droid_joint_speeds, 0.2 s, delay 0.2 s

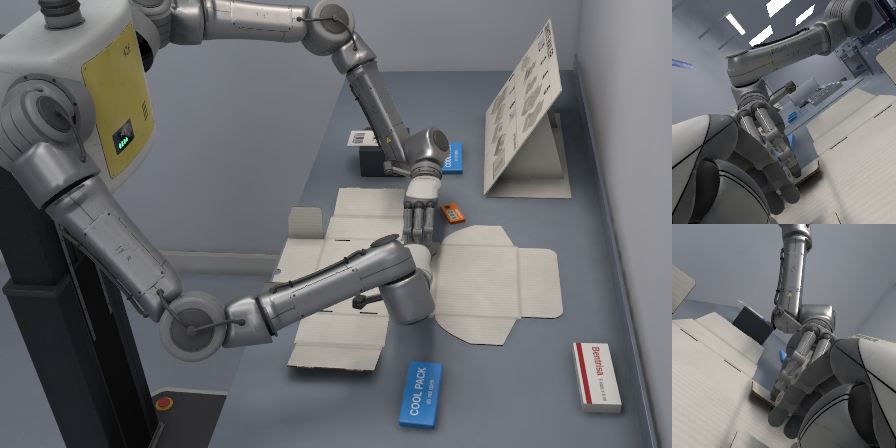R joints 35 20 -24 78 94 -70 -69, 633 -22 38, -1 51 -86, -1 86 51, 20, tips 16 33 134, 25 69 135, 6 69 135, -11 69 131. L joints 69 43 -117 72 28 47 37, 634 87 39, 1 -52 -86, 0 86 -52, 20, tips 16 -33 134, 25 -68 135, 6 -69 136, -11 -69 131. Torso joints 832. Base. Camera 771 -1215 988, -18 81 -56, 98 17 -8

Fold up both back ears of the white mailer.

[-0.09, 0.20, -0.11, 0.86, -0.56, 0.24, 0.39, 0.56, -0.005, -0.042, -0.002, 0.000, 0.029, 0.000, 0.000, 0.027, 0.000, 0.000, 0.029, 0.000, 0.31, 0.02, -0.24, 0.07, -0.12, 0.02, 0.42, 0.55, -0.005, 0.044, -0.003, 0.000, -0.029, 0.002, 0.000, -0.032, -0.003, 0.000, -0.032, 0.000, -0.001, 0.000, 0.000, 0.00]
